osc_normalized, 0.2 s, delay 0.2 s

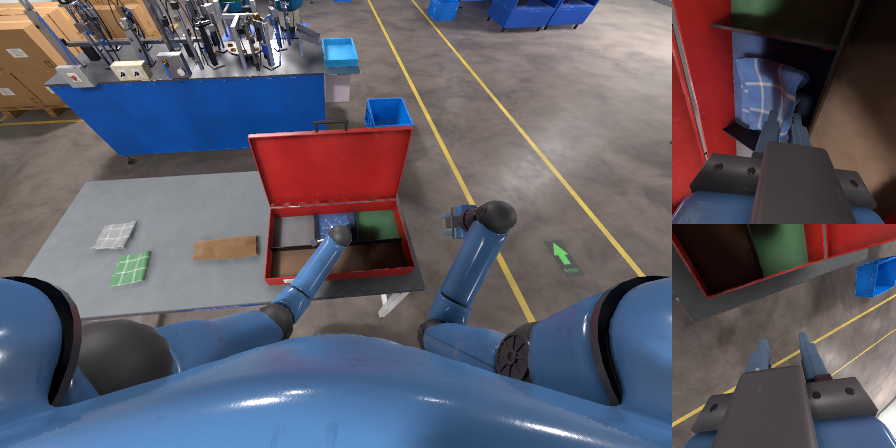R 484 -367 1043, 45 0 -89, 89 0 45, 42. L 558 -1 841, 49 6 -87, -87 -7 -49, 19. Base. Head 0 58. Camera 99 0 1671, 53 0 -85, 0 -100 0

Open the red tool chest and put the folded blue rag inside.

[0.000, 0.000, 0.000, 0.000, 0.000, 0.000, 0.11, -0.048, -0.007, 0.114, 0.000, 0.000, 0.000, 0.59, 0.000, 0.000, 0.000, 0.000, 0.000]
